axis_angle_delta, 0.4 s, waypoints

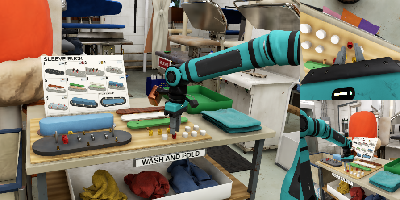R 529 -61 46, 0 0 -100, -8 100 0, 26. Base. Camera -37 863 490, 58 -76 -29, -79 -61 4

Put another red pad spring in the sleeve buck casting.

position: 0.0 0.0 -1.8
base: 0.0 0.0 0.0
